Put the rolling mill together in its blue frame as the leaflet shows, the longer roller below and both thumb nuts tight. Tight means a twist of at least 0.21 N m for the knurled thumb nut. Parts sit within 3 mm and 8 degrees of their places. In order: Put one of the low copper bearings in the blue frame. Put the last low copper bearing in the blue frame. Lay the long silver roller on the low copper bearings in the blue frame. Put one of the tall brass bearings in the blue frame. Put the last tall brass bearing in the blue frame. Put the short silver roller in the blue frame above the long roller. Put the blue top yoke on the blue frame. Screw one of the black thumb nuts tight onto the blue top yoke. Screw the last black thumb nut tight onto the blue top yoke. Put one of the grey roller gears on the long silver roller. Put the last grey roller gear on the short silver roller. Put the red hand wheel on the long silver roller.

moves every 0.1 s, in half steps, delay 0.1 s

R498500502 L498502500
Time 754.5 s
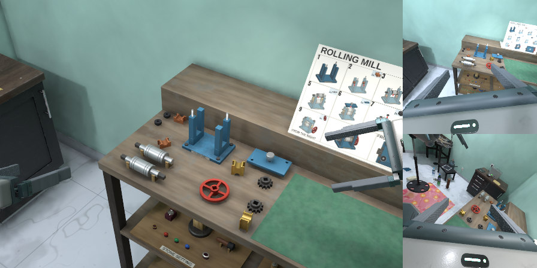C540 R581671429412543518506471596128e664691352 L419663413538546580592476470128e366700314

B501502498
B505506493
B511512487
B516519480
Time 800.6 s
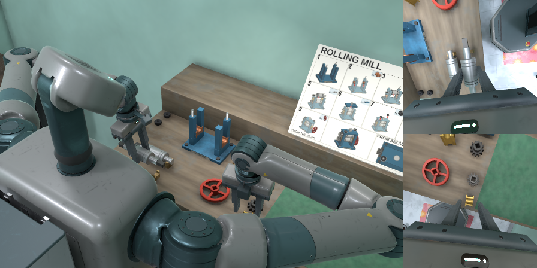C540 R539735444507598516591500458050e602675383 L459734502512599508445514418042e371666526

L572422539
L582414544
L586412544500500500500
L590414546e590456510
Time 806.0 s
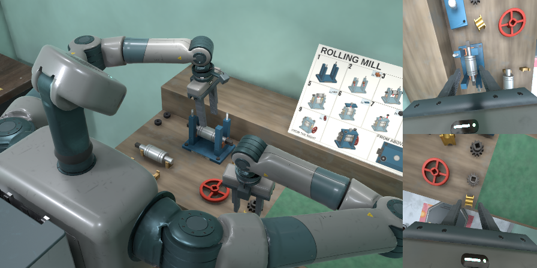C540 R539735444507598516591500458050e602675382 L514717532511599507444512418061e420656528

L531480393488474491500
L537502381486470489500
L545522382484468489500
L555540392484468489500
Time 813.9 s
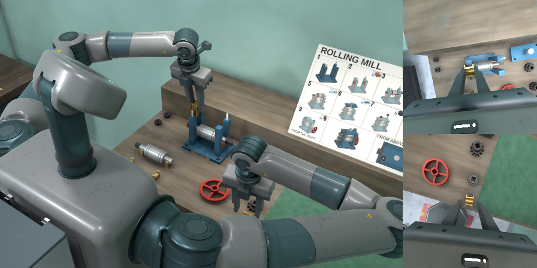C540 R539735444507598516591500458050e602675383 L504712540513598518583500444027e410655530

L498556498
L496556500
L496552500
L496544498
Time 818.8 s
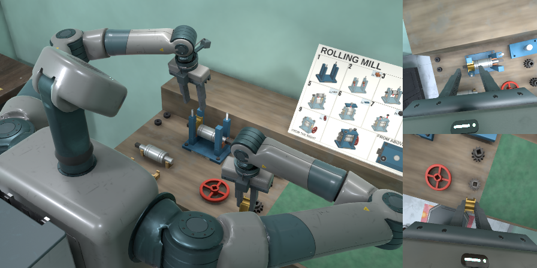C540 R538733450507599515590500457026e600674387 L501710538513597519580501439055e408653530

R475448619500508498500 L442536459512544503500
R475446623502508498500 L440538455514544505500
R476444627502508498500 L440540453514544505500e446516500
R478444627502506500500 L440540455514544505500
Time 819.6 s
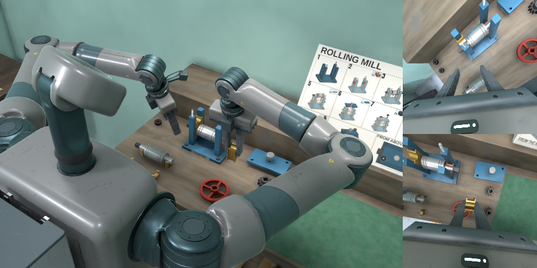C540 R531716491508599513586499450026e585664420 L482722526520594526540517410064e388658530

R476446629504508500500 L444538458516544507500
R476448627504506500500 L444538456514544507500
R481458617504506498500 L442538457514544507500
R484474603502506498500 L444536458514542505500
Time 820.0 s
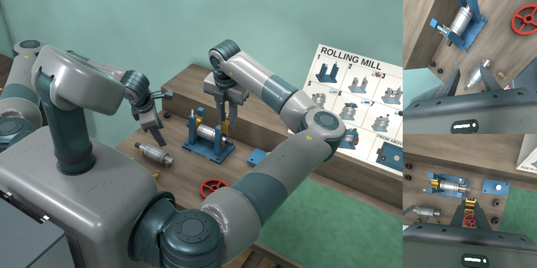C540 R527707513508599513584500446026e572657434 L473729519523593529516526405061e378661528

R489504572 L454532462512536505500
R492526538 L467524471510526504500
R497530512 L483514481
hold
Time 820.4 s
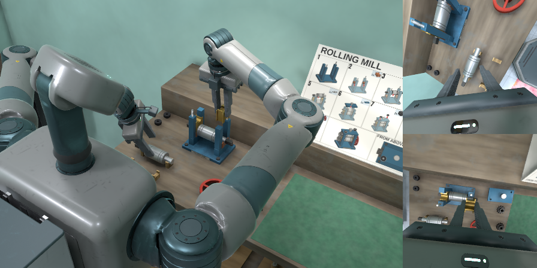C540 R525708525509599513583499444026e562654443 L466734514527591531496533406061e370664526

L498502494500502500500
L498500496
hold
hold
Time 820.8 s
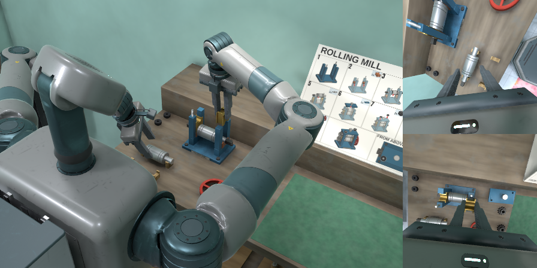C540 R525710525509599513583500444026e562656443 L465734513527591530495533406061e369665525

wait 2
R502498496
L502500498
hold
R502496496
hold
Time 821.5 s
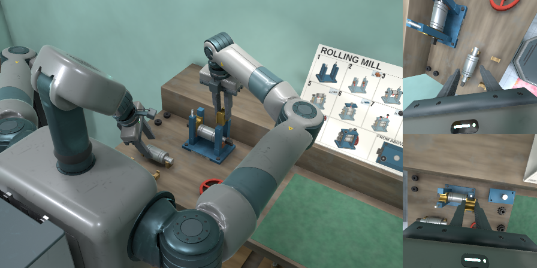C540 R525710525509599513583500444026e562656443 L465734513527591530495533406061e369665525

hold
R500498496
R500500496
R498504496500500502500
R498510496
R498514498
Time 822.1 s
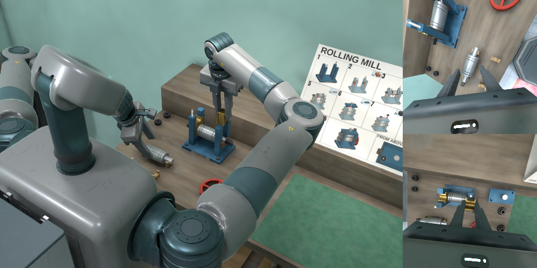C540 R525710525509599513583500444026e562656443 L465734513527591530495533406061e369665525

R498522498
R498536496
R498548494
R500556494
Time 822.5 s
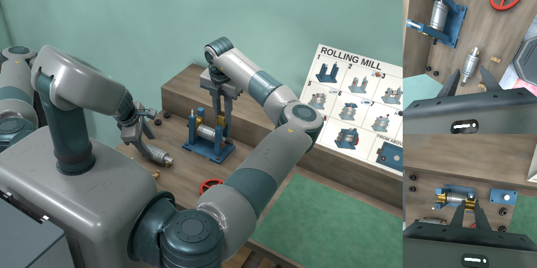C540 R525715525509599513583500444026e562658443 L465734513527591530495533406061e369665525

R500556494
R500554496
R500548496
R500538496
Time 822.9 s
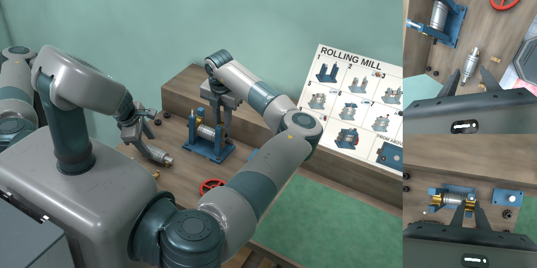C540 R525724525509599513583500444026e563664442 L465735513527591530495533406061e369665525

R500526496
R500514496
hold
hold
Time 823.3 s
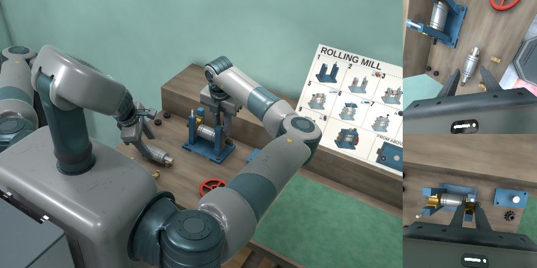C540 R525729525508599513583500444026e563667442 L465734513527591530495533406061e369665525

hold
hold
R498500496500500500516 L500498496504508502500
R498496496 L500498496506516506500
R500476496 L500498496508526508500
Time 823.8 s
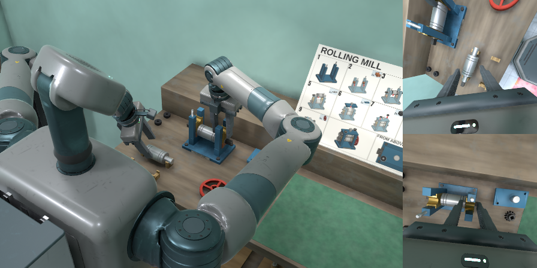C540 R525729525509599513583500444042e563667442 L465734513527591531493534406061e369665525

R500448496 L500498496509534512500e506486504
R500416496 L500498496511538513500
R500398496 L500498496513540515500
R498404496 L500498494511540513500
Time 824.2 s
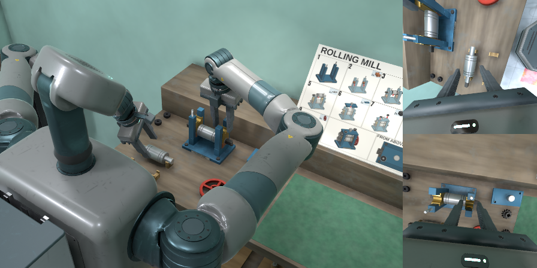C540 R525720525509599513583500444042e563663442 L465734513527591530473538411061e369663526

R498424498 L502498496511538513500
R498456496 L502500496510532510500
R500478498 L502500496508524508500
R500494496
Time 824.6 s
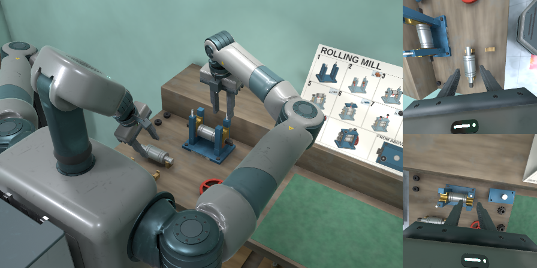C540 R525708525509599513583500444042e562655443 L466734513527591530453540422061e370661526

R500498496
hold
hold
L506518504502502502500e512504505
L514538511
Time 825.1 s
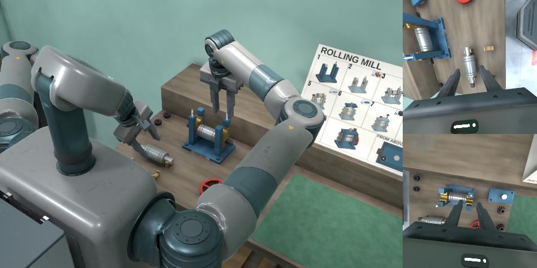C540 R525708525509599513583500444042e562655443 L466734513527591530449541424061e370661526

L519558517
L519564517
L515558515
L512544511
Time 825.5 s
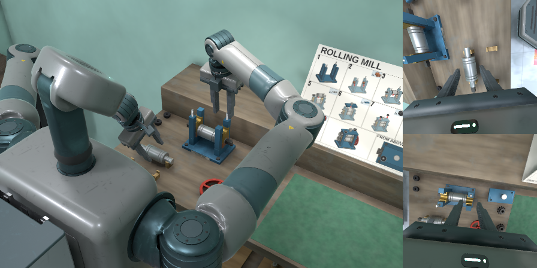C540 R525708525509599513583500444042e562655443 L468742516527591531448540425061e373665527

L506526504
L504512502
hold
hold
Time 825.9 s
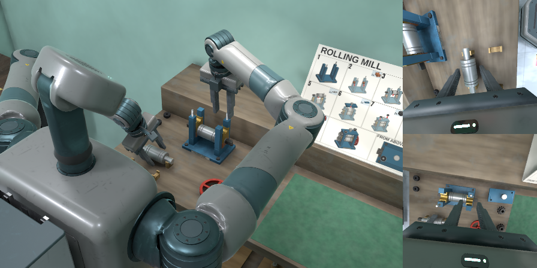C540 R525708525509599513583500444042e562655443 L470748517527591531448541425061e374668527

hold
L500502498500500500460
L500502498500500500460
L500500498500500500460
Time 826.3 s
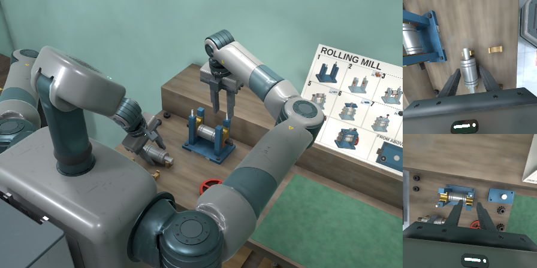C540 R525708525509599513583500444042e562655443 L470748517526591531448540425043e374668527

L500502496500502500490
L500498496500502500490
L500484496500502500490
L500466496
L500442498e504464502
L500424498502500498500e502454502
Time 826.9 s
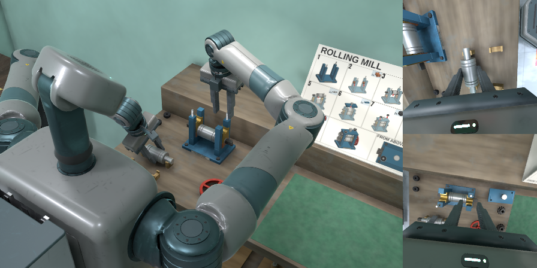C540 R525708525509599513583500444042e562655443 L470747518526592530447540425043e374668527

L500422496
L500436496
L500458496
hold
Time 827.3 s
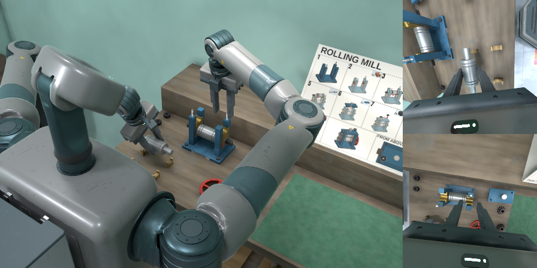C540 R525708525509599513583500444042e562655443 L470736517527591530448540425042e373661527

hold
hold
R515506479504498498505 L514476501498500502500
R532514461506494496506 L532456505496500504500
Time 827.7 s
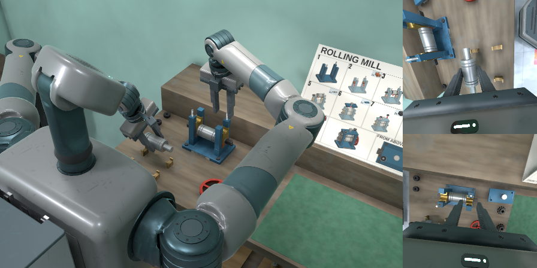C540 R525708525509599513583500444042e562655443 L470734518527591530448540425042e373659527

R557526440510490494500 L554432512492500506500
R573534425514488495503 L571416515490500508500
R585542422514486495500 L579408519488500509500
R589548426514486493500 L583402522488500509500e594444508
